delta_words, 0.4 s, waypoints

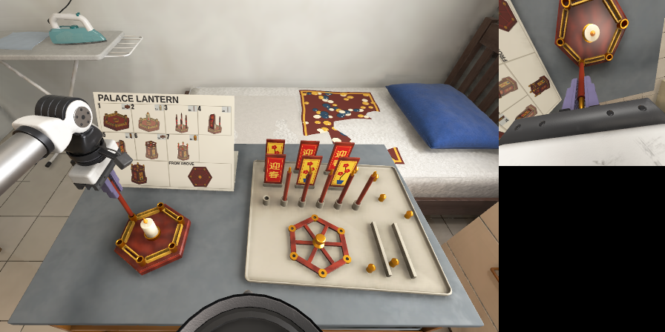R -331 481 365, -1 100 0, -8 0 -100, 11. Base. Head 0 47. Camera 646, 0 73 68, 100 0 0

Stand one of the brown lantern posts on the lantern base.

R left 1 down 20 away 1 close 11 B500500500
